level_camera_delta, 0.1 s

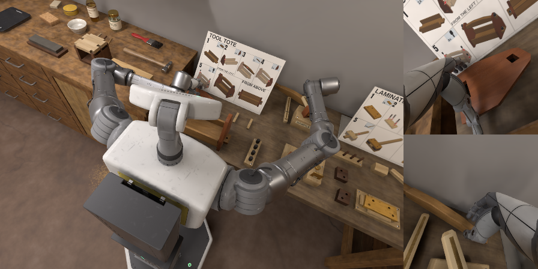R 702 888 838, -1 100 2, 64 -1 77, 30, tips 15 28 134, 25 74 135, 7 74 135, -12 75 131. L 46 934 836, -1 100 0, -44 -1 -90, 104, tips 6 33 119, 25 -135 119, 7 -135 120, -12 -135 116. Base. Camera 1815, 9 84 54, 99 -10 0

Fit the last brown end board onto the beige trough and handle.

R490500510498501498507t499496500i500503500m500504500r500503500 L500509499500500500500t500500500i500500500m500500500r500501501 B500500500
